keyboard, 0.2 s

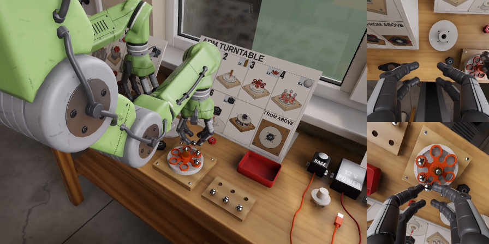R 58 535 611, 1 100 -1, -99 1 13, 16, tips 18 -15 147, 18 17 146, -18 13 146, -18 -12 146. L -114 463 711, 0 100 0, 81 0 -59, 35, tips 19 26 147, 18 -26 147, -18 -26 147, -18 25 147. Base. Camera 1389, 3 62 79, 100 -4 0

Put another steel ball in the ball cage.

R> a14 f9 w6 x15
